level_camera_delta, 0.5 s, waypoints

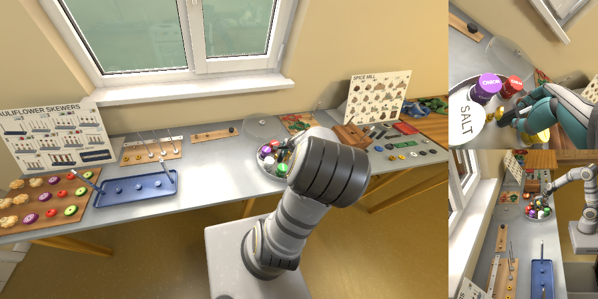R 285 554 461, -1 100 1, 27 -1 96, 17, tips 11 25 104, 18 56 105, 3 53 105. Base. Camera 635, 0 75 66, 100 0 0

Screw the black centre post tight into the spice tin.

R500500502500560500486t503517494i499490497m500496498 B500500500
